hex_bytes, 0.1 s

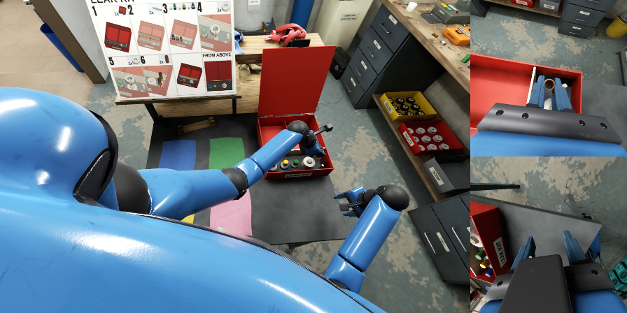R 420 747 211, -9 98 19, 39 21 -90, 59. L 374 727 440, 67 74 5, 7 0 -100, 18. Base. Head 26 60. Camera 825, 0 87 50, 100 0 0

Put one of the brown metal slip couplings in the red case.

800800800800800800605816800816800800800E6D800800800800800
